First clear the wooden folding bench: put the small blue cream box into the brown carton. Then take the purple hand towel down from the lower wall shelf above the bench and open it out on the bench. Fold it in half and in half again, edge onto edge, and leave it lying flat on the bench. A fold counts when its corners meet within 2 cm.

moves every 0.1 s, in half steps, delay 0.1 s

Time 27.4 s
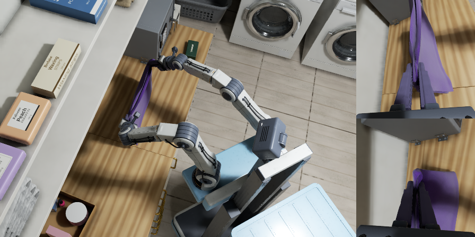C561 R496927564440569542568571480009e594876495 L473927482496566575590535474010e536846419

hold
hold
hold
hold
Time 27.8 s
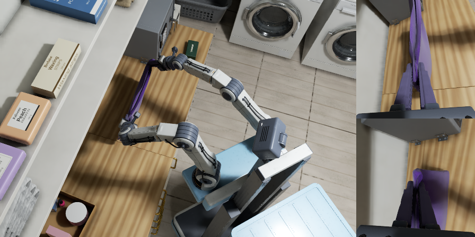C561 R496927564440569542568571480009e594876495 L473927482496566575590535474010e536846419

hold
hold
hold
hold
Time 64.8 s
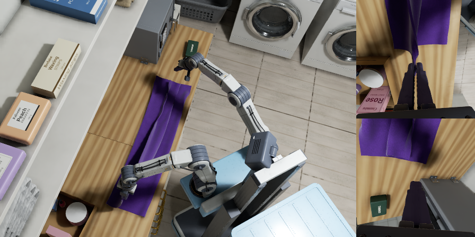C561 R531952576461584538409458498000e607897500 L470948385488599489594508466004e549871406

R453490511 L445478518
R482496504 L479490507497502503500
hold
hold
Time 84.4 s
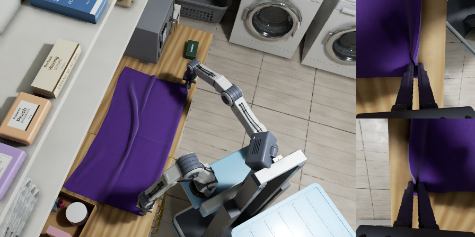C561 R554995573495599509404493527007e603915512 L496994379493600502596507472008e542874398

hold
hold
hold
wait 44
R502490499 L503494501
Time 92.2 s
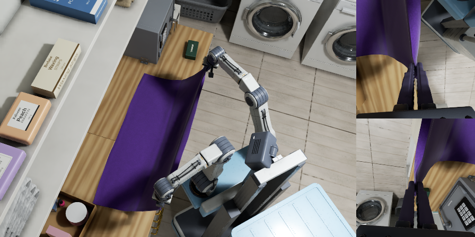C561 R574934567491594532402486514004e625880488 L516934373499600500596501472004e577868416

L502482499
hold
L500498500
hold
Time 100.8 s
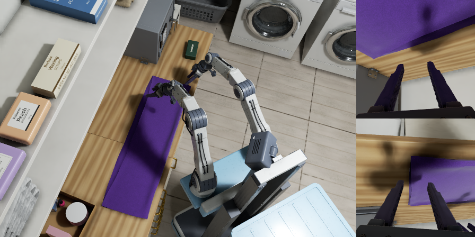C561 R553979575454589500473486405048e617903514 L499969547449579535440497420047e553888462

L546548655497528511500
L543550648497528511500
L541548640497528511500
L531538610499522509500
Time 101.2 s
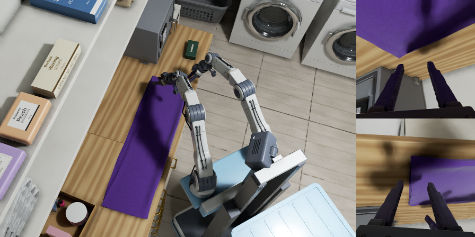C561 R553979575454589500473486405048e617903514 L506977575450576541428490431047e554911481

L519524567
L508510531501508502500
hold
hold
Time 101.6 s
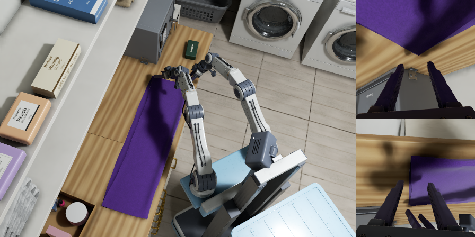C561 R553979575454589500473486405048e617903514 L510981586451575545423488437047e555921486

hold
R499506498 L500504500500500500508
R499536496 L499530503
R500568494 L497558505
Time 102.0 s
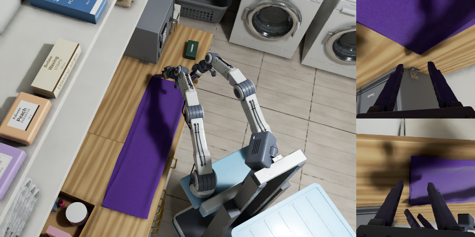C561 R553980575454589500473486405048e617904514 L510981586452575545423488438055e555921486

R500584494 L497572505
R501576496 L497566503
R499552498 L499544503
R499532498500500500491 L498528501500500500489
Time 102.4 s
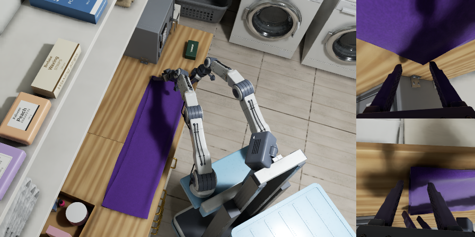C561 R553990575454589500473486405048e616906515 L509990587452575545423488438055e554926488

R498514494 L497512497
R499506490500500500486 L494504494500500500483
R496504487 L489502491
R496502487500500500490 L488502489500500500490
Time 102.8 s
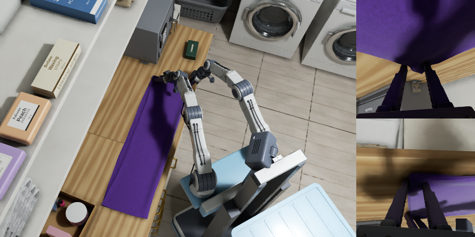C561 R552994574454589500473486405029e615907516 L509993586452575545423488438033e554927488

R495502483 L486502488
R497504484499500498491 L486502490500500500490
R497502484 L484502488500498500490
R498504486499500498494 L486502490500500500493
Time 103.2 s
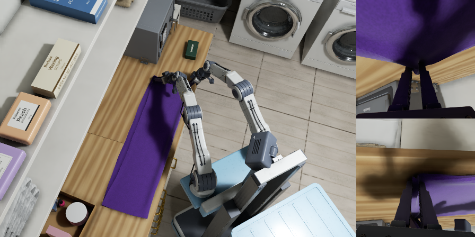C561 R552993572454589500473486405012e615906515 L507993585452575545423488438013e553925487

R498502488500500500494 L486502490500500500493
R499504492500500500495
R502504493499500498495
hold
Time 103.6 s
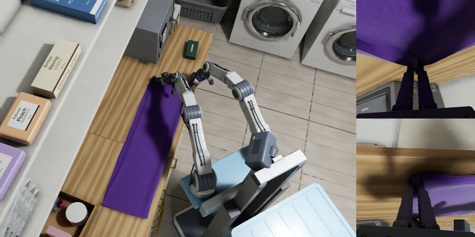C561 R551993570454589501472487405008e615905514 L506993584452575546423488438007e552923486

R503504497
hold
hold
R504482499498500501500 L494482500
R504458499501500502500 L494460500
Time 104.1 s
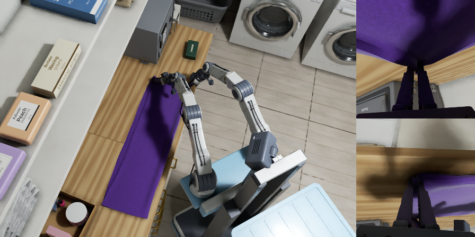C561 R551993570454589501472487405008e615904513 L506993584452575546423488438007e552923486

R503428503502502506500 L494430502503498501500
R504408505504504507500 L496408506505500503500
R505392509505506509500 L496392508508500504500
R505380509506506511500 L496382508508500504500
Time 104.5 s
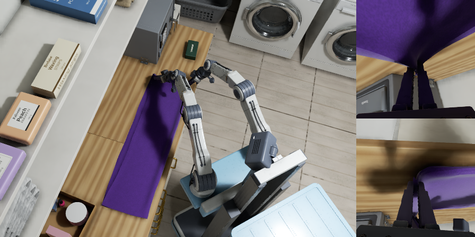C561 R551983570451587502472487405008e617899510 L505983584452574546423488438007e553918484

R506370511509508514500 L497372509511500507500
R506364511509508516500 L495364510515502508500
R506356511512510517500 L495358512520502510500
R506352513512510519500 L495354510525502513500
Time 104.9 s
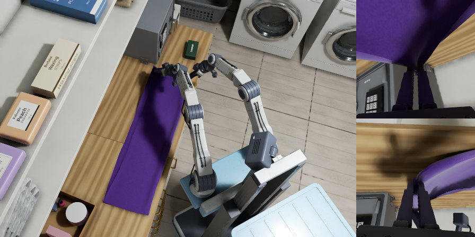C561 R551964572445583508469489406008e622891505 L506964585450570551423490437007e554910481

R506346513513510521500 L495350512528502514500
R507344515513510521500 L495348512528502514500
R507344515514510519500 L494346513530502516500
R507346515514510519500 L493346511531502517500
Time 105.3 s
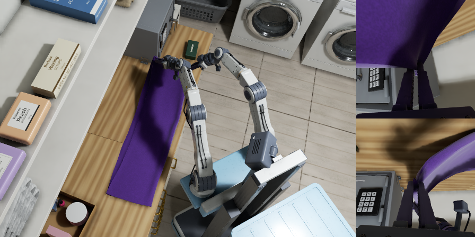C561 R551943574438577516466491407008e626886500 L506944587447560559422493437007e555904477

R506346513514510519500 L493344511534500521500
R506346513514510519500 L493346511537500524500
R506346513514510519500 L494346513540500527500
R507348515514510519500 L494346513543500528500
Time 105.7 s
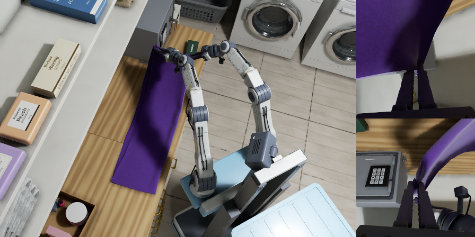C561 R551917576431568526461495408007e629882495 L506918589442542570422497437007e558897472

R509348514514510519500 L494346513543500528500
R509354514514508519500 L495354510540500527500
R509390510511506513500 L494390506529500520500
hold
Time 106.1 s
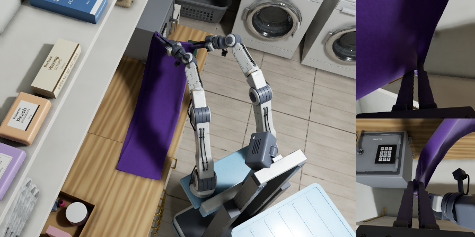C561 R551895578426559533458498409007e630882496 L506895590438517577422500437007e559894470

hold
R509486501
hold
hold
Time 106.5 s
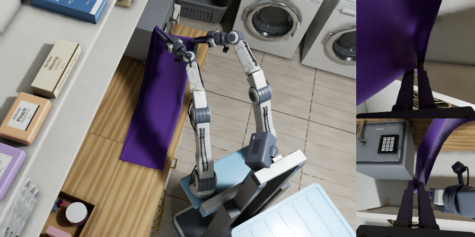C561 R551890578425556535457498410007e630882496 L506889591438512578422500438007e559894470

hold
hold
hold
hold
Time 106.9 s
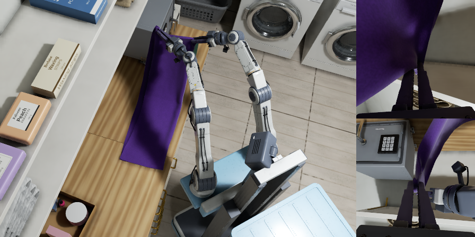C561 R551890579425556535457498410007e630882496 L506889591438511578422500438007e559894470

hold
hold
hold
hold
